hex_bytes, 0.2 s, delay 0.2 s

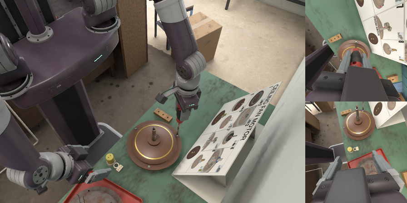R -173 660 272, 39 82 42, 73 0 -68, 94. L 100 660 448, 0 100 0, 30 0 -95, 34. Base. Camera 865, 0 80 60, 100 0 0

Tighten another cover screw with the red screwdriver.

8008008008008008000007F67F77FC803803444C04800800800
